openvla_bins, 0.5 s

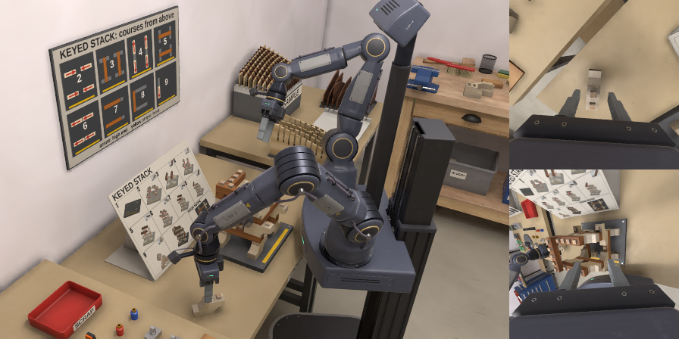R 30 -108 1711, -29 96 0, 33 10 94, 50. L -136 337 1408, -6 85 52, -29 -51 81, 52. Base. Camera 1105, 6 -85 -52

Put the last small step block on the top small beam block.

130 127 135 124 126 131 116 128 128 128 128 128 128 121 128 128 128
